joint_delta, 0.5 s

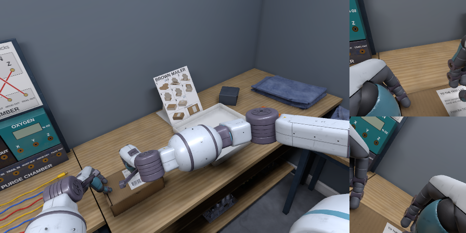R joints 99 -7 -87 79 14 -86 85, 775 348 113, 38 1 -92, 92 3 38, 8, tips 22 44 153, 30 72 155, 6 72 155. L joints 72 73 -51 92 92 -42 21, 764 465 89, 4 -47 -88, -100 -6 -2, 16, tips 22 -33 153, 23 -83 154, 9 -54 91. Torso joints 452. Base. Camera 93 469 808, 73 -38 -57, -51 -85 -9

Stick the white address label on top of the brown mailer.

R491495497463498535495501t500499500i500501500m500500500 L499495497494499499499505t499503501i499497501m500500500 T499 B500500500
